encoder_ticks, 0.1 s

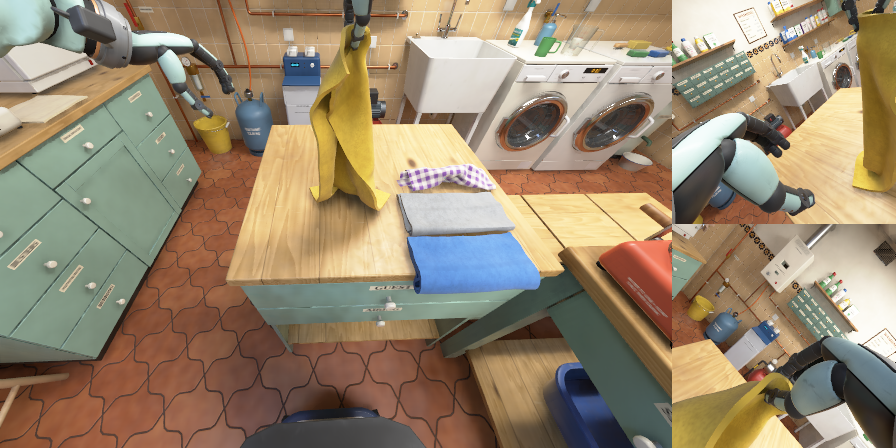R joints 153 54 -111 90 101 -61 84, 632 -54 1169, 38 5 -93, 92 13 38, 2, tips 15 32 104, 19 46 105, 3 48 105. L joints 105 77 -63 93 120 -59 41, 624 171 1091, 9 -42 -90, -89 36 -26, 50, tips 12 -8 104, 18 -70 105, 3 -71 105. Torso joints 140. Base. Head -3 34. Camera 217 -4 1242, 64 -4 -76, -5 -100 1
3792,2657,785,3073,3195,1357,3003,2,15,32,104,19,46,105,3,48,105,3240,2927,1326,3103,3417,1381,2510,50,12,-8,104,18,-70,105,3,-71,105,140,0,0,2048,2014,2439

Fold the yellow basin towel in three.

3802,2663,785,3085,3196,1350,3011,0,15,49,97,17,35,100,3,42,102,3244,2937,1327,3118,3416,1381,2519,50,12,-9,104,17,-70,105,3,-70,105,139,1,0,2048,2014,2440
